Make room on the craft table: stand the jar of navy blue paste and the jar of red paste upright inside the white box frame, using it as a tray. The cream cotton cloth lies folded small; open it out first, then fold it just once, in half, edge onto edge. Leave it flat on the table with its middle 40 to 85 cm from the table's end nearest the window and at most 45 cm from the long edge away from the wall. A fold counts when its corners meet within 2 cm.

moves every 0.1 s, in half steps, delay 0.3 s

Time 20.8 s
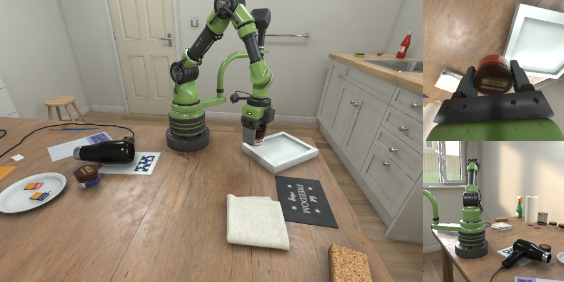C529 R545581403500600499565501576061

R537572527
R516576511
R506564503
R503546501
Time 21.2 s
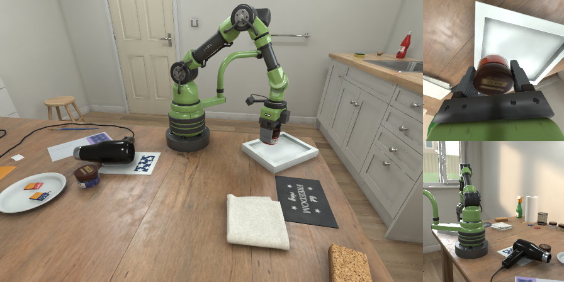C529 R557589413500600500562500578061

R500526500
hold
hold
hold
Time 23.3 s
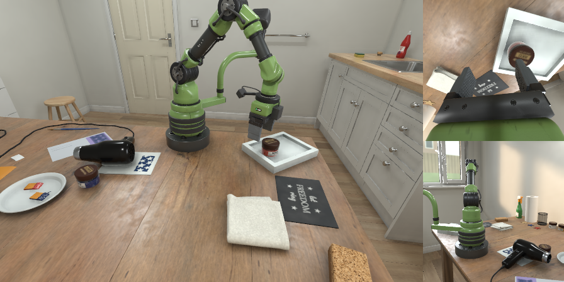C529 R540577399493600506562500578078

R368500436512502516500
R364500445512500516500
R360500455510500517500
R358500463510500517500
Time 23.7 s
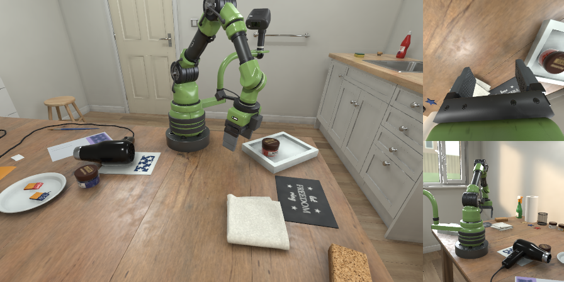C529 R519577385484598514563499578078

R356500471512500516500
R353500479513500518500
R353500486513500518500
R352500492512500516504
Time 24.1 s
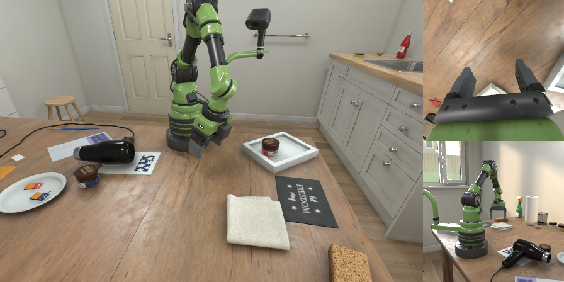C529 R495577377476595520563500578078

R353502498512500516500
R352502505512500516497
R354502512512500516500
R352502517512500516500
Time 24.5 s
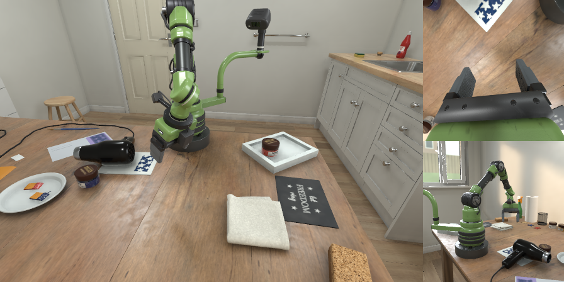C529 R470577375468591527563499577082

R353502519512500516500
R354504520512500516500
R355510518511500515500
R359520513510498513500
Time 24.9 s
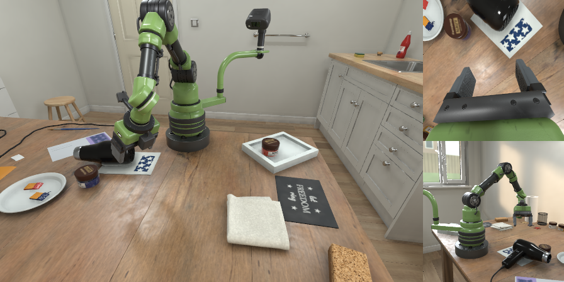C529 R445577376460586533564500577079

R380532505
R407538499504500507500
R442530497502500503500
hold
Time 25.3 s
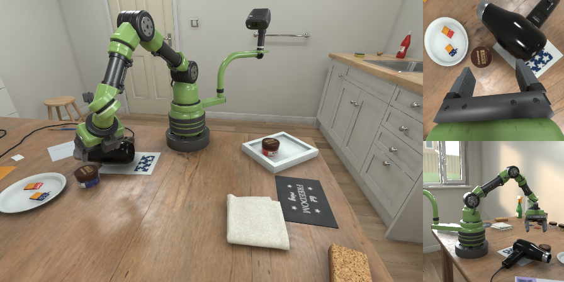C529 R421579379454580538564500577079

hold
R497502499
hold
hold
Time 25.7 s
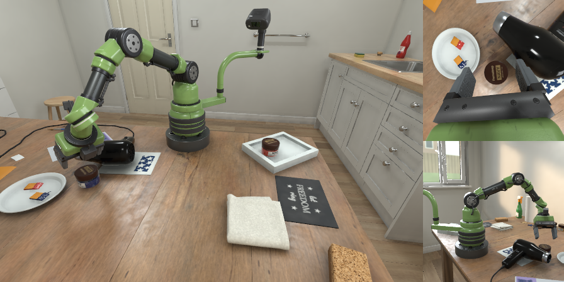C529 R412584378453579539564500577079

R498520501
R497540502
R495558503
R493566504
R493566504
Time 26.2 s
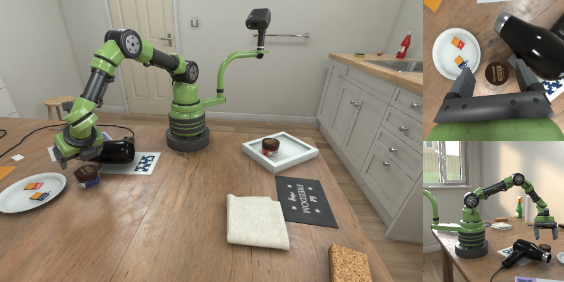C529 R411585378453579539564500577079

R495560503
R497540502
hold
hold
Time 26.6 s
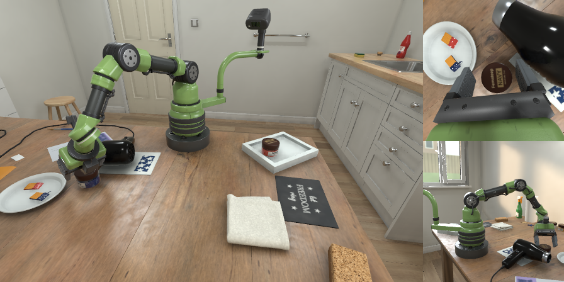C529 R410596379453579539564500577079

R500500500500500500460
R500500500500500500460
R500500500500500500460
R500500500500500500490
